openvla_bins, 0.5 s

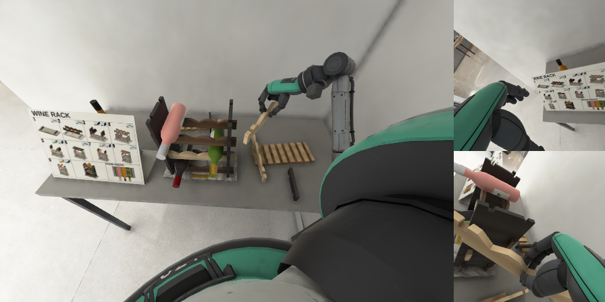R 139 -132 551, -15 56 81, -82 -53 21, 8, tips 15 36 124, 23 59 125, 6 59 125, -10 43 56, -22 42 51. L -532 -91 180, -1 63 78, 45 70 -55, 96, tips 15 12 123, 21 -106 124, 4 -106 125, -13 -107 122, -28 -104 102. Base. Head -27 50. Camera 657, 1 -62 -78

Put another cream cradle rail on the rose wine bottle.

80 103 76 125 175 181 0 128 128 128 128 128 128 128 128 128 128 128 128 128 128 128 128 128 128 128 128 128 255 128 128 128 128 128 128 128 128 128 128 128 128 128 128 128 128 128 128 128 128
